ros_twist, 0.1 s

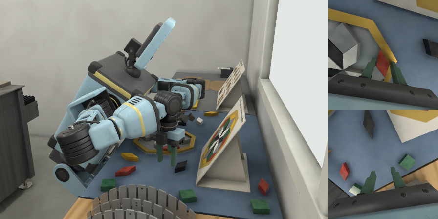R 365 -368 957, 0 0 -100, 94 -34 0, 41. L 334 -103 883, 0 0 -100, 0 -100 0, 41. Base. Camera 534 -1294 1464, -18 93 -32, 98 19 1

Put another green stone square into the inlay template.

right_twist: {linear: {x: 0.000, y: 0.000, z: 0.000}, angular: {x: 0.00, y: 0.00, z: 0.00}}
right_gripper: {position: 0.041}
left_twist: {linear: {x: 0.007, y: 0.011, z: 0.117}, angular: {x: 0.01, y: 0.00, z: 0.08}}
left_gripper: {position: 0.041}
cmd_vel: {linear: {x: 0.000, y: 0.000}, angular: {z: 0.00}}
